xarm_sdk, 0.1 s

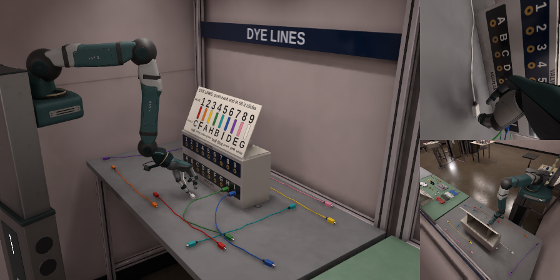R 416 -340 41, -3 -59 -81, 100 -8 2, 13, tips 15 27 124, 15 67 126, 7 43 74. Base. Camera -563 -1334 737, 70 63 -34, 67 -74 -1
arm.set_servo_cartesian([415.5, -340.3, 41.4, 178.6, 35.9, 84.6])
arm.set_gripper_position(117)
arm.move_thumb(15.2, 26.8, 124.3)
arm.move_index(15.5, 66.9, 125.6)
arm.move_middle(6.7, 43.2, 73.8)
base.move(0.0, 0.0, 0.0)

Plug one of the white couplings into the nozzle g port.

arm.set_servo_cartesian([415.4, -341.6, 31.8, 179.1, 24.2, 74.8])
arm.set_gripper_position(114)
arm.move_thumb(15.5, 27.2, 124.3)
arm.move_index(15.4, 66.3, 125.5)
arm.move_middle(6.6, 43.3, 74.0)
base.move(0.1, 0.0, 0.0)
